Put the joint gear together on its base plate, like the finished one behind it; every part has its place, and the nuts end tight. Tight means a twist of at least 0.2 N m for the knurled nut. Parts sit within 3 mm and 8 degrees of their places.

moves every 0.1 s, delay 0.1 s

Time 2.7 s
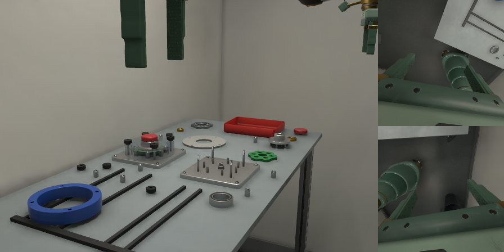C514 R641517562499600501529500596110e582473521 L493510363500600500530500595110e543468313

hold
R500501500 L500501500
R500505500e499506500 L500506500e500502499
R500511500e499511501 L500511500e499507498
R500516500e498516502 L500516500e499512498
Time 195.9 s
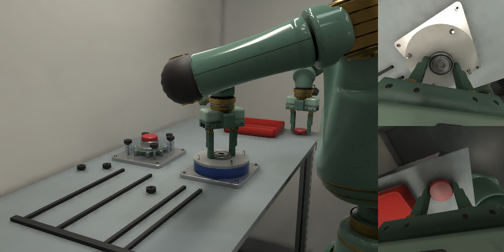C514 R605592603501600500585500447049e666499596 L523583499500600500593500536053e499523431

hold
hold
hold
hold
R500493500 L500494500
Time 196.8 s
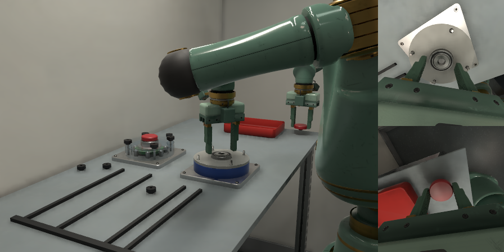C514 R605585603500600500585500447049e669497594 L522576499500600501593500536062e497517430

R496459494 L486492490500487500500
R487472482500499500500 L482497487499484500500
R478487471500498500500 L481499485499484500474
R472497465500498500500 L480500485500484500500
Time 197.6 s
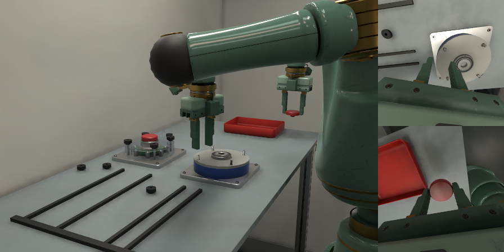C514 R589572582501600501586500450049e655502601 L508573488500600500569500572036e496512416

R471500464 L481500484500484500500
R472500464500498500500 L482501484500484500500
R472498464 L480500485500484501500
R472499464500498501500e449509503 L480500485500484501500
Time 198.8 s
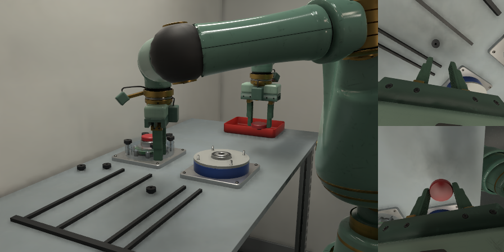C514 R552572536501600501590500456049e590514594 L482574469499600500504500600036e498509399

R472499464499498500500 L491521493500493500500
R472499463499498500500 L496526497
R472499464500498501500 L500523498
R471499464500498501500 L501519499
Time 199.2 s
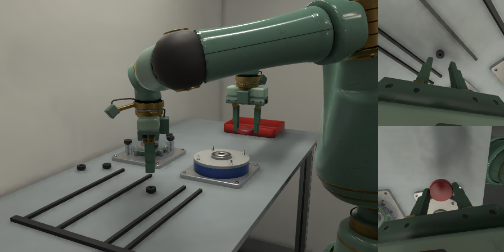C514 R540571521501600501591499459049e574514581 L479582467500600500495500600036e499513399

R471498465500498501500 L500514499
R472499467499498501500 L500508500
R475500470e480504469
R481504475500499501500
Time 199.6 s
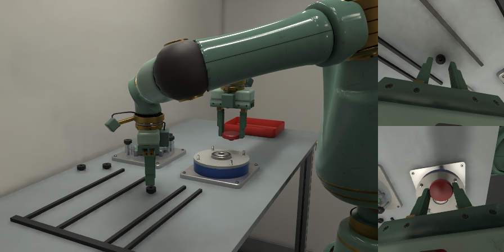C514 R527571506501600501592499461049e562515567 L479588466500600500495500600036e499516399

R486507482500499501500
R493510490
R498511497
R501508500
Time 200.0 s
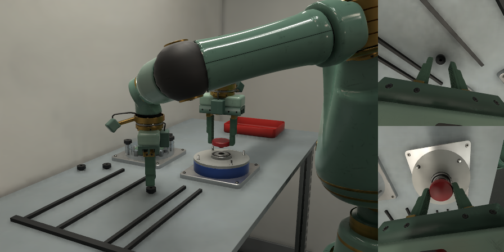C514 R522575499501600501593500462049e560517561 L479588466500600500495500600036e499516399

hold
hold
hold
R500499501
R500500501
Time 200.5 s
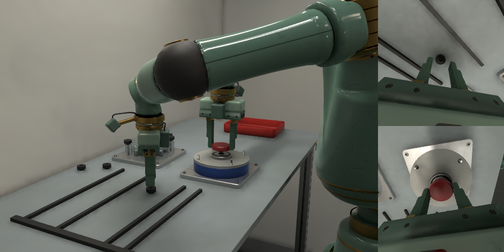C514 R523576499500600501593500462049e560518561 L479587466499600500495500600036e499516399

R501501501
R502501502500500499500
R502501502
R501502501
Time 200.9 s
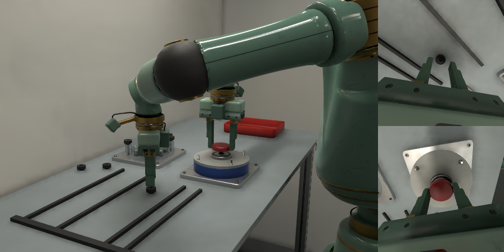C514 R523577500501600501593499462049e560518561 L479587466499600500495500600036e499516399

R501503500
R501503500
R501502500
R501502500499500500500
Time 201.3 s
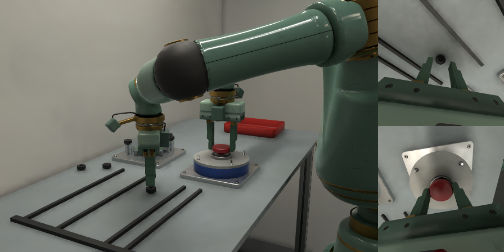C514 R523578500501600501593499462049e561519561 L479587466499600500495500600036e499516399

hold
R501501500
hold
hold
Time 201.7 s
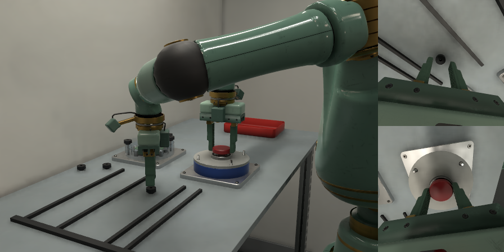C514 R523579500501600500593499462049e561519562 L479588466500600500495500600036e499516399

hold
R501500500
hold
R501501500
R501501500
R500502500
R500502500
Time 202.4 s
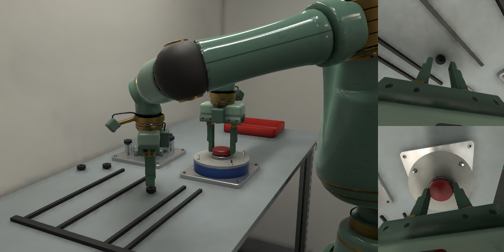C514 R523579500501600500593499462049e561520562 L479587466500600500495500600036e499516399

R500502500
R500503500
R500504500
hold
hold
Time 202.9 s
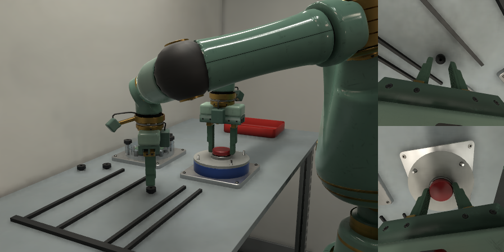C514 R523580500501600500593499462049e561520561 L479587466499600500495500600036e499516399

hold
R500504500
hold
R500505500
R500506500
hold
hold
R500507501
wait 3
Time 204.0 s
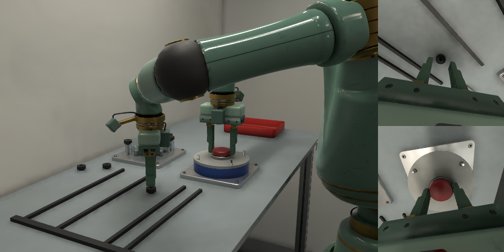C514 R523580500501600500593499462049e561520561 L479587466499600500495500600036e499516399

hold
R500508501
hold
R501509500
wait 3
R501507501
R501506501
R500505500
R500504500
R500503500
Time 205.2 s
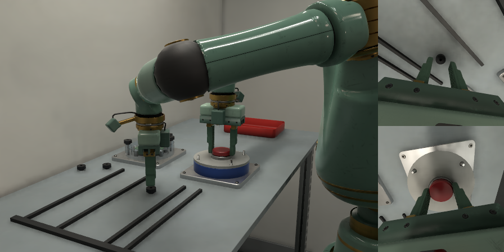C514 R523580500501600500593499462049e561520561 L479587466499600500495500600036e499516399

R500501500
R500500500
R500499501
R500498501
hold
R501498500
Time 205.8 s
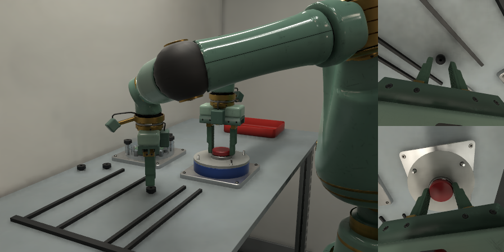C514 R523580500501600499593498462049e561520562 L479587466499600500495500600036e499516399

hold
R501498500
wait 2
R500499500
R500500500501500500514
R501500500501500500510
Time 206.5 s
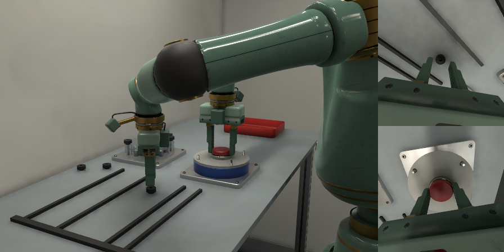C514 R523580500501600500593499462050e561520561 L479587466499600500495500600036e499515399

R501500500500500500500
hold
hold
hold
R500493500 L500502500
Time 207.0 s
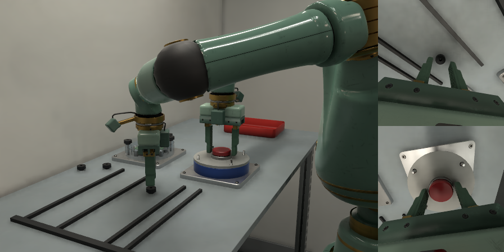C514 R523580500501600500593499462059e561520561 L479587466499600500495500600036e499516399

R500485500 L500505499
R500478503500499500500 L500507499
R500476508500497500500e501487507 L500509499
R496483520500492500500 L501509499
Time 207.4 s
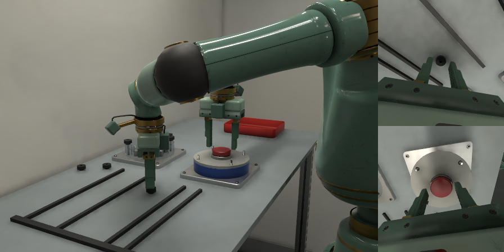C514 R523574501501600500593499463059e561515563 L478590466500600500495500600036e500517399

R493493533500486500500 L501508499500499500500
R491499541500483500500 L500506500
R490500542500483500477 L500504500500500500464
R491500542500483500500
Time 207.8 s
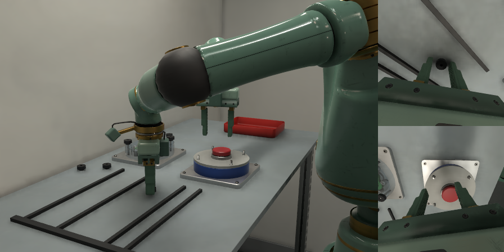C514 R519571515501600500599499483059e565510572 L478593466500600500495500600034e500518400

R493501542500483500500
R493500542501483500500
R492501541501483500500
R491501541500483500500
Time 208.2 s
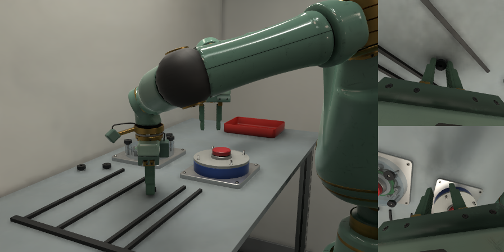C514 R516571533501600501600499509036e571507580 L478593466500600500495500600023e500518400

R491500541500483500500
R492500541500483501500
R491500542500483501500
R492500542501483500500e507498507
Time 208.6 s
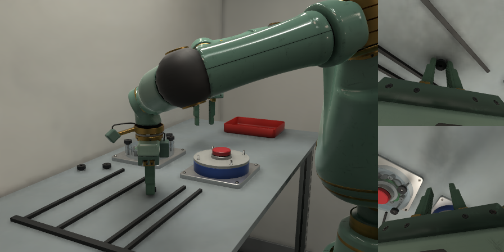C514 R512571551500600500594500534036e575504584 L478593466500600500495500600023e500518400

R492499541501483500500
R492499539500483500500
R491499536500485501500
R493499529501488501500
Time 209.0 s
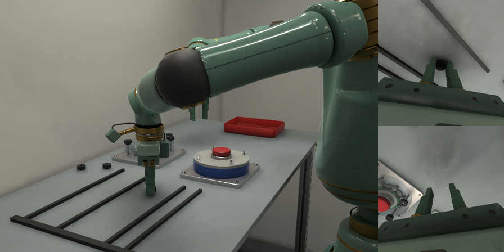C514 R508571568500600500583500556036e576503586 L478593466500600500495500600023e500518400

R494499525501490500500
R495500519500492500500
R497500513500494500500
R499500507
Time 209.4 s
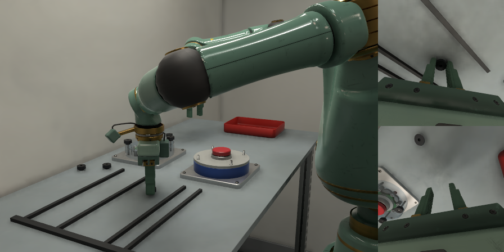C514 R505572578500600500574500567036e575503585 L478593466500600500495500600023e500518400

hold
hold
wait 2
L500494500
L500488500
